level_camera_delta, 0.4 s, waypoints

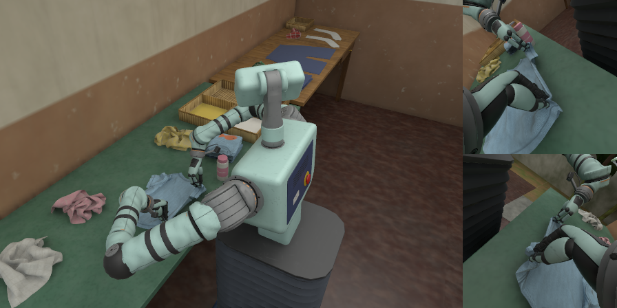R -116 946 1043, 23 97 -12, -53 2 -84, 0, tips 13 31 106, 17 44 106, 4 41 106. L -238 973 875, 14 99 -8, -42 -1 -91, 0, tips 12 -32 105, 18 -42 105, 3 -39 106. Base. Camera 1016, 1 60 80, 100 -2 0

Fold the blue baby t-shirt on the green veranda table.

R500500500500500500501t503535482i498479489m500487492 L525500486500500498500t505468483i496522488m502511494 B526501499
